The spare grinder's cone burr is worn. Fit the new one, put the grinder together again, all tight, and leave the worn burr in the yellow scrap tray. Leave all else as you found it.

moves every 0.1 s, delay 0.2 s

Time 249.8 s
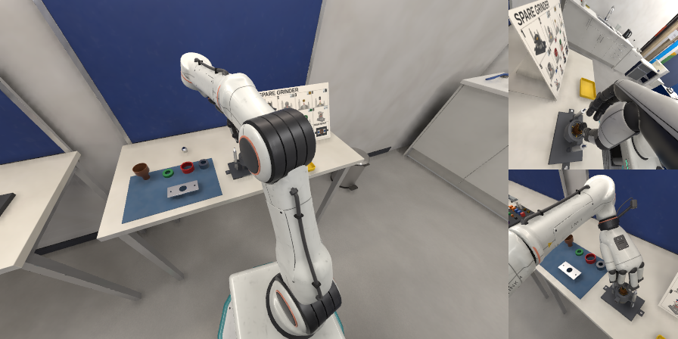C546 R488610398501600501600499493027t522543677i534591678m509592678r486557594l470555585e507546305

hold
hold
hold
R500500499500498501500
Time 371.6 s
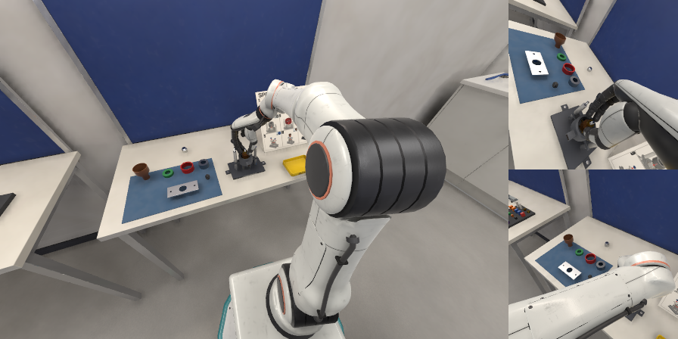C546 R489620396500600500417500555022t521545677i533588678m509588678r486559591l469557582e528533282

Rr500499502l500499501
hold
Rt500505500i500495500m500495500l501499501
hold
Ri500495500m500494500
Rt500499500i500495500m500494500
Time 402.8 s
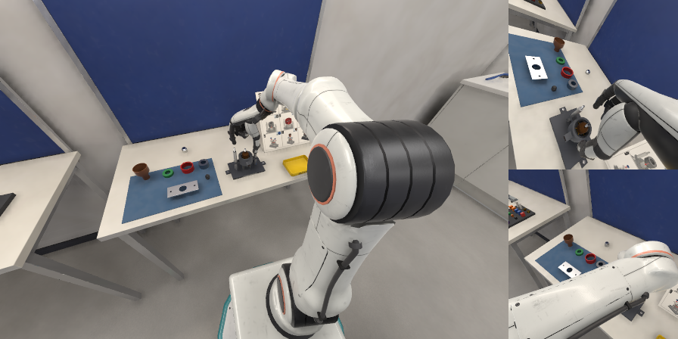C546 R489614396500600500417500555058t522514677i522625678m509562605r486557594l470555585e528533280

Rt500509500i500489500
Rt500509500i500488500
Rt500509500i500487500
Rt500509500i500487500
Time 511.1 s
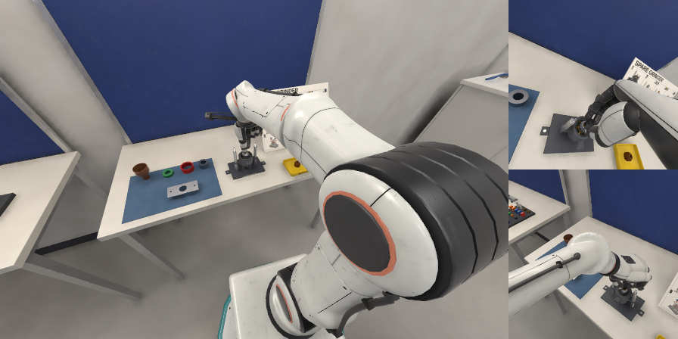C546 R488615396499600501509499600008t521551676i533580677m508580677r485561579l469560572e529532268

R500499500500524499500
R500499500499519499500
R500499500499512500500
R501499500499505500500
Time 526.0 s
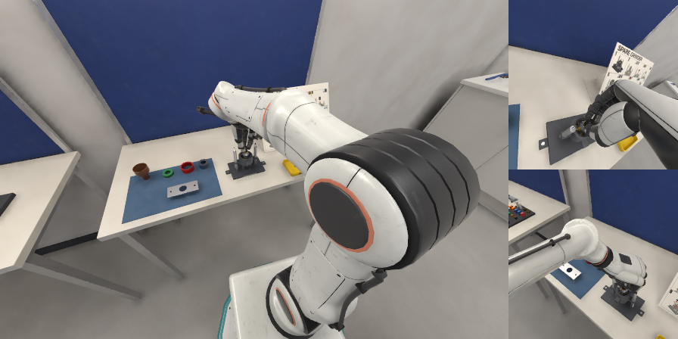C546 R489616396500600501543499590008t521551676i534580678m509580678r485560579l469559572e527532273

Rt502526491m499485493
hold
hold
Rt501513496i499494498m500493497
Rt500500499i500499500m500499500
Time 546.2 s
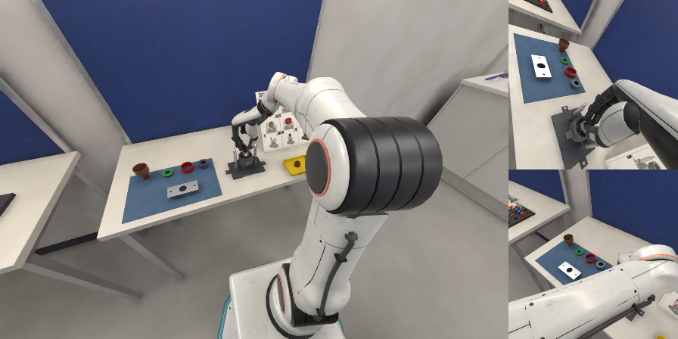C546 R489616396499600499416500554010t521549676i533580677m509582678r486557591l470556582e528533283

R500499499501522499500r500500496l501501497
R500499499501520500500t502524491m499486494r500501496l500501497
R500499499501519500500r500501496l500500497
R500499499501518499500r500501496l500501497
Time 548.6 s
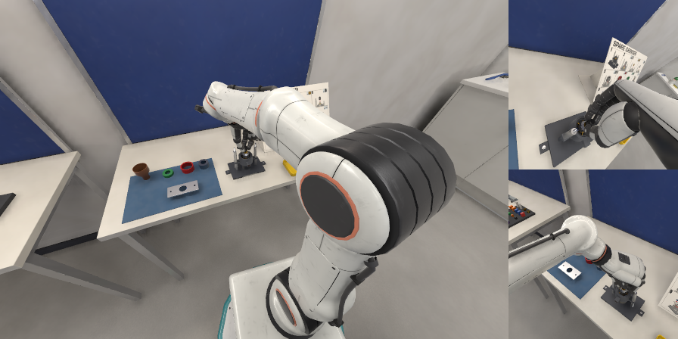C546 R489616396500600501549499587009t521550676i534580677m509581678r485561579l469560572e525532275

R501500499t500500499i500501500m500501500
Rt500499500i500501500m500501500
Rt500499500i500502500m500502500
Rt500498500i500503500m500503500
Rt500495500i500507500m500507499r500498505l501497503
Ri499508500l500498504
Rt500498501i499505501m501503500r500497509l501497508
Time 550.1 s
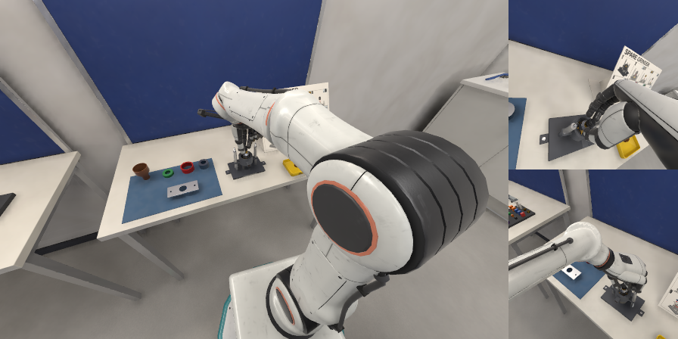C546 R488616396500600500525500597024t521544677i533589678m509589678r486558593l470556582e528532272

R502499500501480501500l501499501
R501499499501482501500
R501499499500483501500
R501499500500483501500
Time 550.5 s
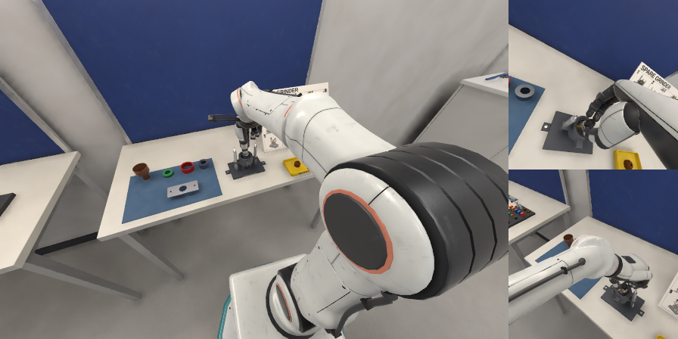C546 R488616396500600500494500600024t521544677i533589678m509589678r486557594l469556585e529532268

R501499500500484501500
R501499499500484501500
R502499500500484501500
R502499500500484501500
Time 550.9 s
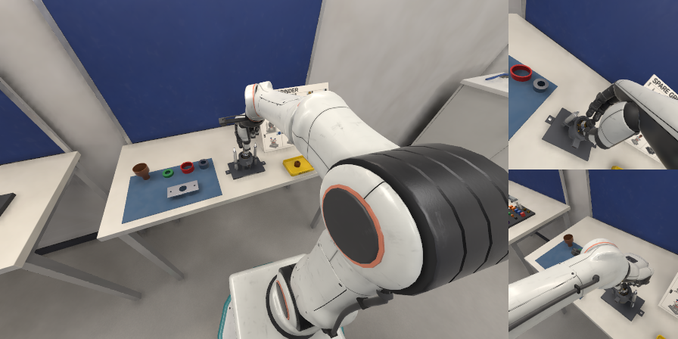C546 R488616396500600500466500594024t521544677i533589678m509589678r486557594l470555585e529532268

R501499500500483501500
R501499500500482501500
R501500500500481501500
R501499499500479500500
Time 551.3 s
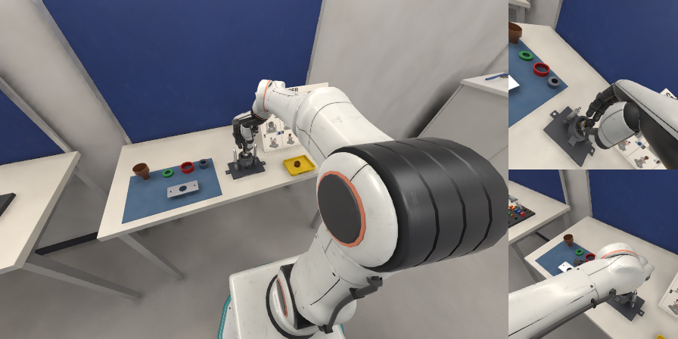C546 R489616396500600500443499582024t521544677i533589678m509589678r486557594l470555585e529532271

R501499499499478500500
R501499500499477501500
R501500500499475501500
R501500500499477500500
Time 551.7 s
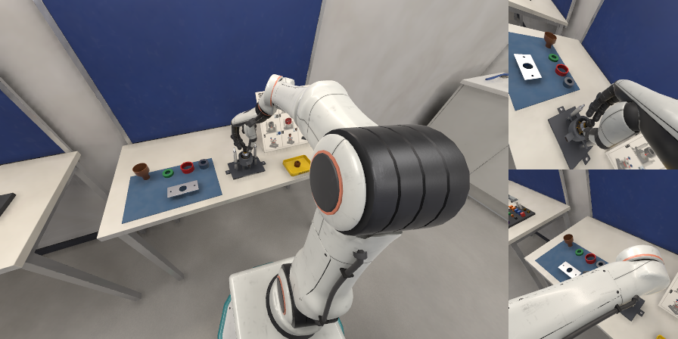C546 R489616396500600501423500564024t521544677i533589678m509589678r486557594l470555585e528532278

R501500500499481500500
R501500499499488501500
hold
hold
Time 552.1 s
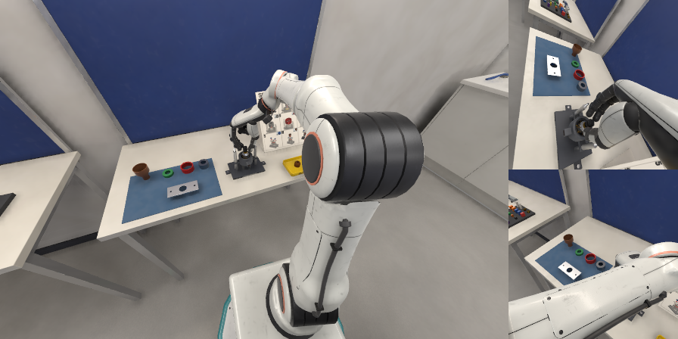C546 R489616396500600501406499534024t521544677i533589678m509589678r486557594l470555585e528534287

hold
Rt500504500i500498500m500497500
Rt500506500i500496500m500494500
Rt500506500i500496500
Rt500506500i500495500m500494500
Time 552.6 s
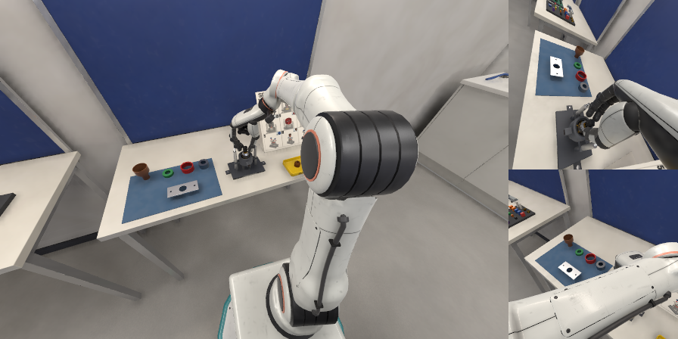C546 R489616396499600500405499530023t521544677i533589678m509589678r486557594l470555585e528535289

Rt500501499i500495500m500499499
Ri500495500
R500500499500501500500t500504499i500500499m500498499
R500499499500506500500t501515496i499497498m499493498r500500498l500501498
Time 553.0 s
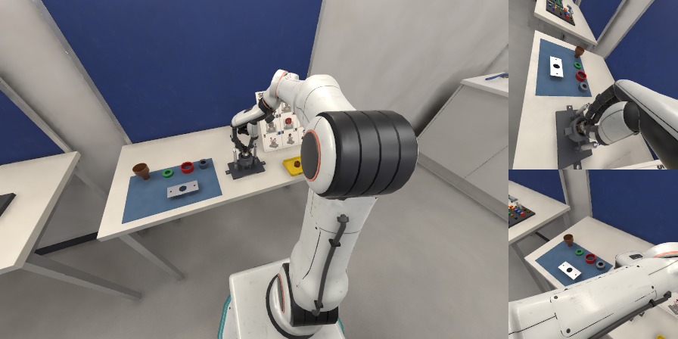C546 R489616396499600500405499530013t521549678i533583678m509584679r486557594l470555585e528535289

R501499499500512500500t502523493i498493497m499490496r500500496l501500496
R500499499500518500500t503524492i498491497m499489495r500500496l501501496
R499499499501524500500t503525492i498490497m499488495r500500496l501501496
R499499500501525500500t503527490i498489496m499487495r500500496l501501496
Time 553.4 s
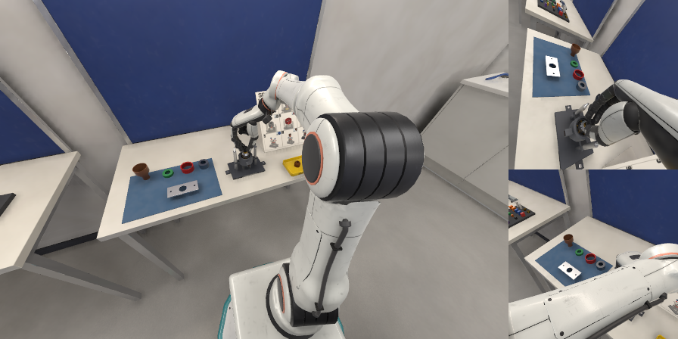C546 R489616396499600499408499539010t521551677i533582677m509583678r486557592l470556583e528534287

R500499500501524500500t503529490i498488496r500501496
R500499500501522499500r500501496l500501497
R500499500501521499500t503529489i498489496r500501496l500500497
R500499500501520499500r500501496l500501497
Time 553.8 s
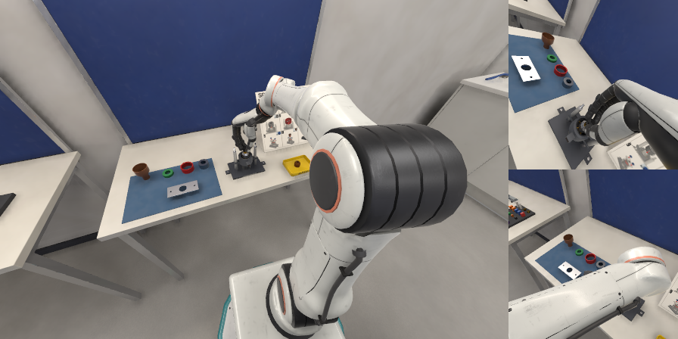C546 R489616396499600499424499565009t521551677i533581677m508581678r486557587l471557578e528532277

R500499500501518499500
R500499500501517499500r500501497l500501498
R500500500501517500500
R500500500501516500500m500487494r499502498l499501498
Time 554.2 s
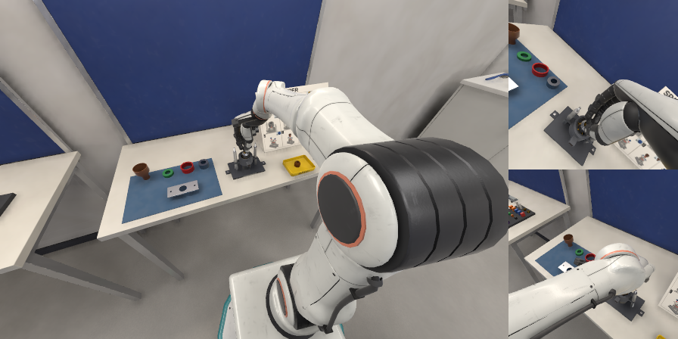C546 R489616396499600500451500587008t521552677i534581677m508582678r486558582l470558574e529532270

R500499500500516499500
R500500500500516499500
R500500500500517499500i497488496r500502499
R500499501500518499500
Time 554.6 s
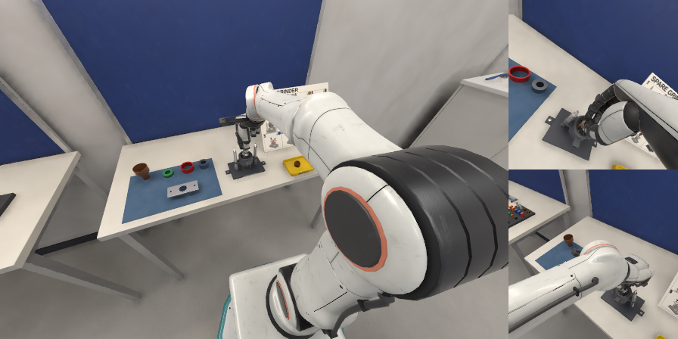C546 R489616396499600500474500597008t521552677i534581677m509582678r486560580l468559572e530532268

R500500501500518499500
R501500500500520499500
R501500500500523499500
R501500500500525499500
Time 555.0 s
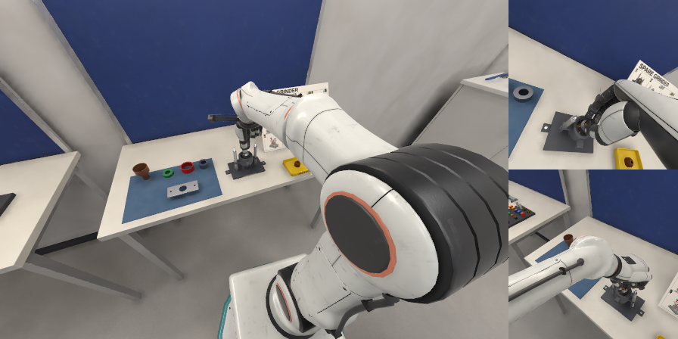C546 R489616396499600501501499600008t521552677i533581678m509582678r486561579l468559572e530532268

R501500500500526499500
R501500501499522499500
R501500501499515499500t502527490
R501500500500508499500
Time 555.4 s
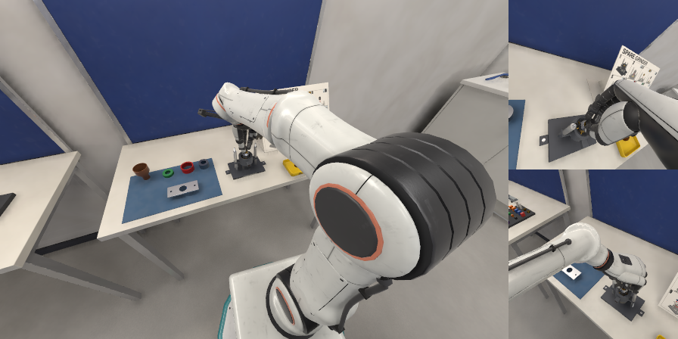C546 R489616396499600501536499593008t521552677i533581678m509582678r486561579l468559572e527532272

hold
R501500500499500500500
hold
hold
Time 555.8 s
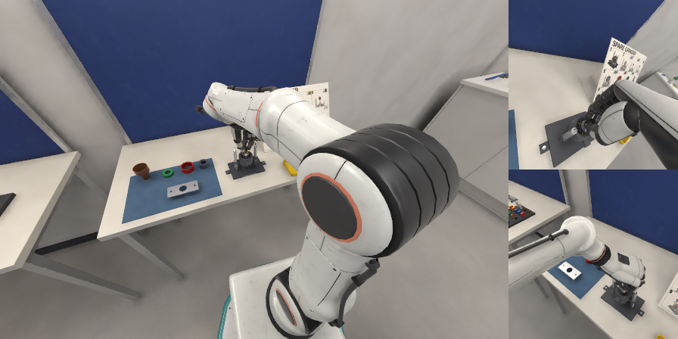C546 R488616396500600502550498587008t521552677i533581678m509582678r486561579l468559572e526532275

Rt502521493i498491497m500490496
Rt500507498i499497499m500497499
Rt500499500i500501500m500501500
Rt500499500i500501500
Rt500499500i500502500m500502500
Rt500499500i500502500m500502500
Rt500495500i500506500m500506500r500499502l500499502
Rt500493499i500507500m500507499
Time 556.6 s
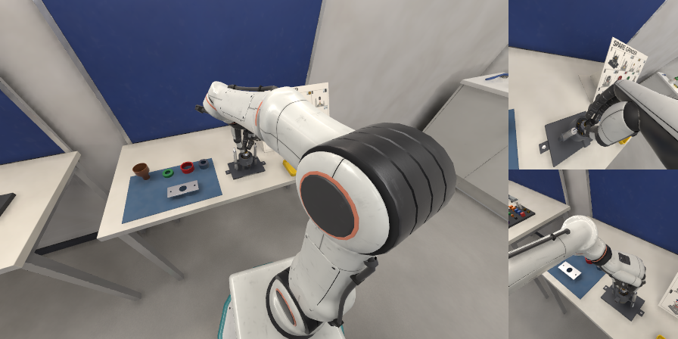C546 R488616396500600501549499587013t521549677i534583678m509584678r486561579l468559572e525532275

Rt500495500i500504500m500504500r500497508l501499506
Rt500499500r500498505l502498509
R501499499500499500500m500499500r500498509
R501499499500494500500r500499507l500500504
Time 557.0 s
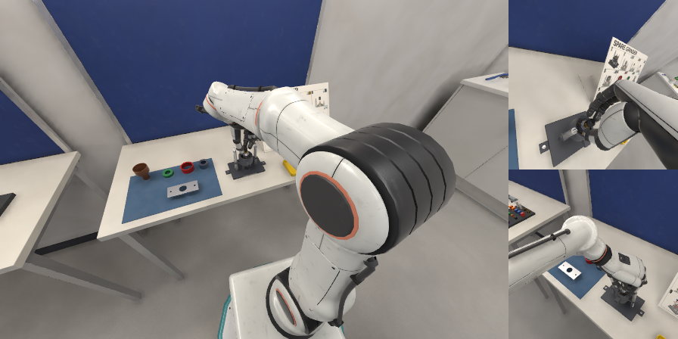C546 R488616396500600501549499587026t521543677i534590678m509590678r486559583l468558575e525532275

R501499499500488500500r500499506l500500502
R501498500500481500500l500499502
R501498500500476500500l501499501
R501499499501475501500l501499501
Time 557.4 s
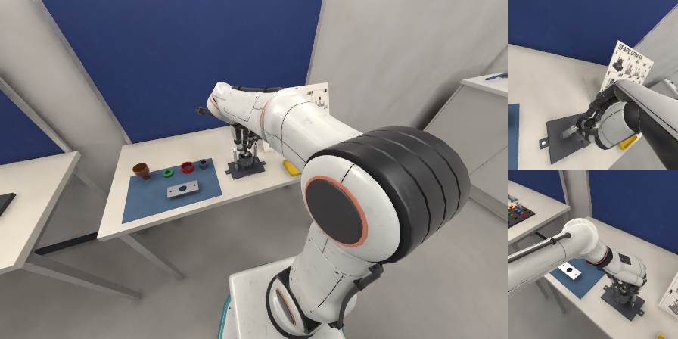C546 R488616396500600500538500593024t521544677i534589678m509589678r486557593l469557583e526532274

R501499499501476501500
R501498500501478501500
R501498500501481501500
R502499499500482501500
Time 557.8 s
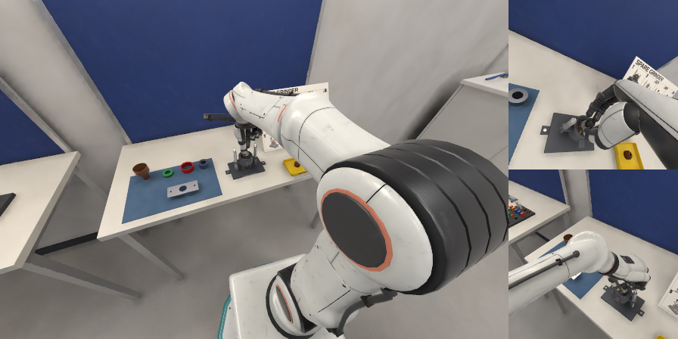C546 R488616396501600500506500600024t521544677i534589678m509589678r486557593l470555584e529532269

R502499499500483501500
R501499500500484501500
R501499500500484501500
R501500500500484501500
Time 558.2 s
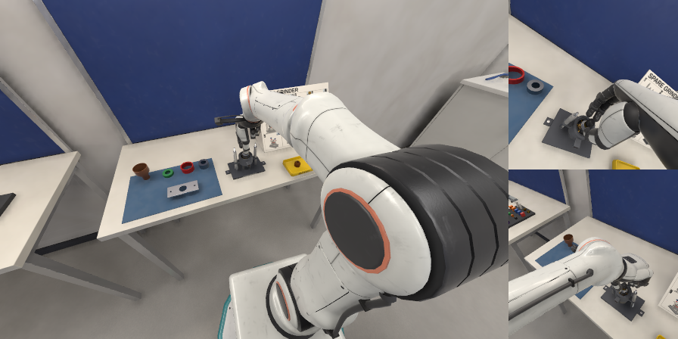C546 R489616396500600500475500597024t521544677i534589678m509589678r486557594l470555584e530532268

R501500499500484501500
R501499500500483501500
R501499500500482501500
R501499500500482501500
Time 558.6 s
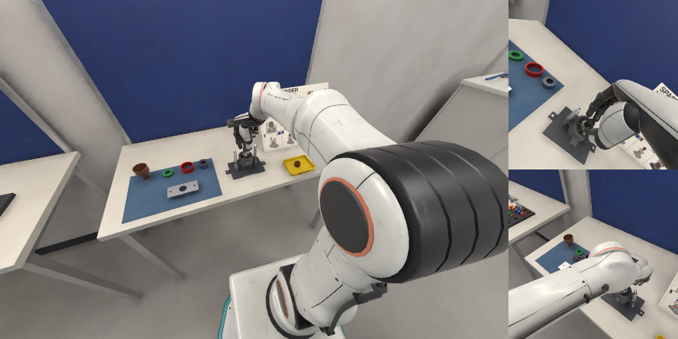C546 R489616396500600500452500588024t521544677i534589678m509589678r486557594l470555584e529532269

R501499499500481501500
R501499500499479501500
R501500500499477500500
R501500500499475500500
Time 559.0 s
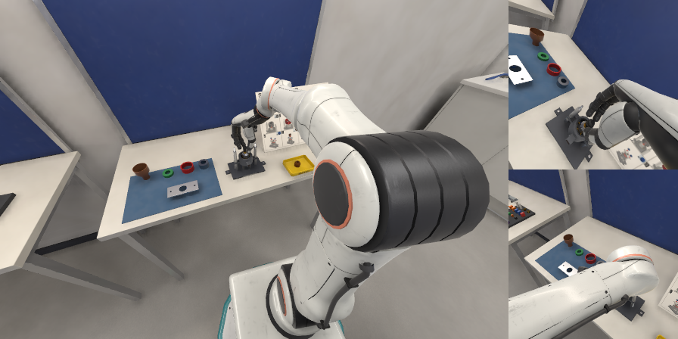C546 R489616396500600501432499573024t521544677i534589678m509589678r486557594l470555584e529532274

R502500499499475501500
R501500499499479501500
R501500499499485500500
R500500499499492500500
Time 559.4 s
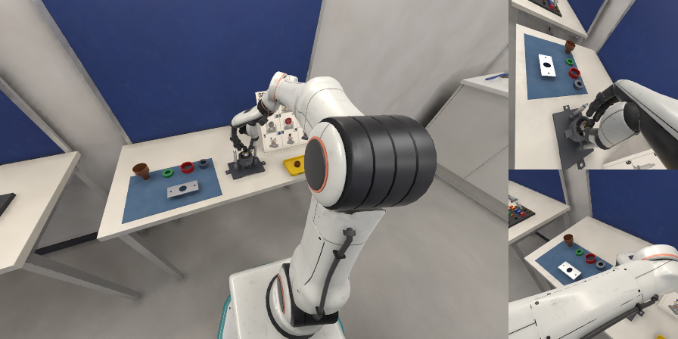C546 R489616396499600501408499540024t521544677i534589678m509589678r486557594l470555584e528533284

hold
hold
hold
Rt500506500i500495500m500495500
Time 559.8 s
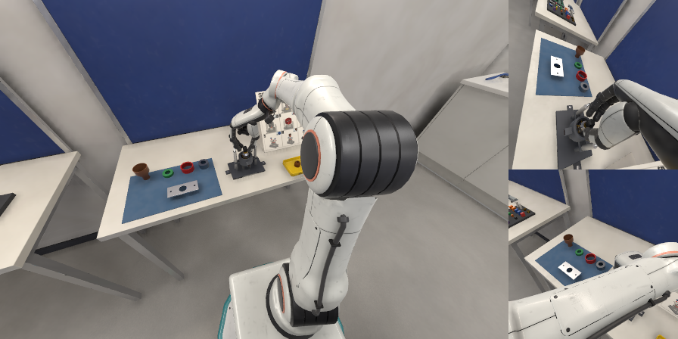C546 R489616396499600500405499530024t521544677i534589678m509589678r486557594l470555584e528535289

hold
Rt500506500i500495500m500495500
Rt500501500i500495500m500495500
Ri500495500m500495500
Rt500500499i500495500m500500499
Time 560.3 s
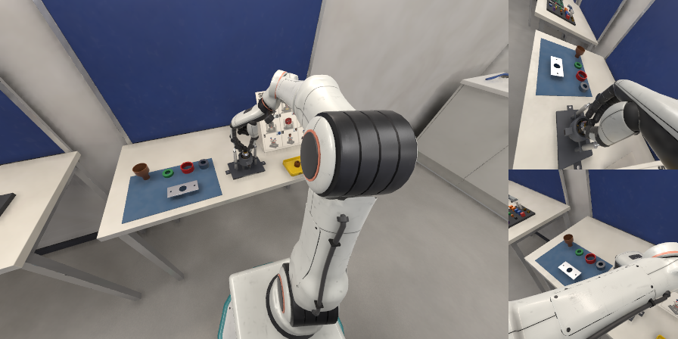C546 R489616396499600500405499530015t521548677i534584678m509584678r486557594l470555584e528535289

R501499499500503500500i500494500m500501499
R501499499500509500500t501507498i499498499m500496499
R500499499500516500500t501515496i498495497m500491497r500501497l500501497
R500499499500522500500t502519495i498493497m499490497r500500496l501501496
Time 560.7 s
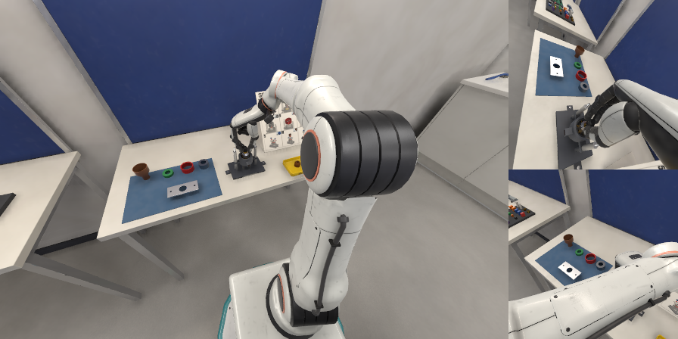C546 R489616396499600500405499531013t521547677i534580679m509583678r486557594l470555584e528534289

R501499499501525500500t502521494i498491497m499490496r500500496
R501499499501524500500t503523492i498490496m499489495r500500496l501501496
R500499500501523499500t503525491i498488495m499488494r500500496
R500499500501522499500t503527490i497487495m499486494r500501496l500501497
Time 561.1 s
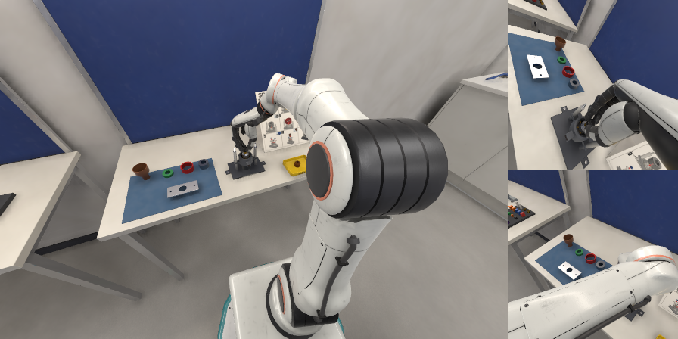C546 R489616396499600499419500559009t521550676i533579678m509582678r486557590l470556581e528533280

R500499499501520499500r500501496l500501497
R501499499501518500500m500487494r500501496l500501497
R501499500501518500500r499501496l500501497
R501499500501517499500
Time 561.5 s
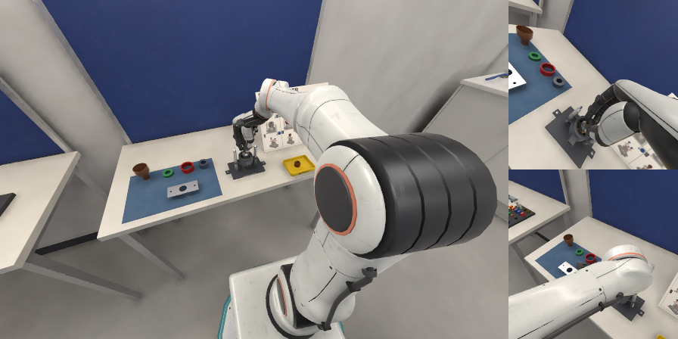C546 R489616396499600499440500580008t521551676i534579678m508581678r486558585l470558577e529532272

R500499500500516499500r499502498l500501498
R500499500500516500500
R500499500500516500500
R500499500500516499500t501526491r500502499
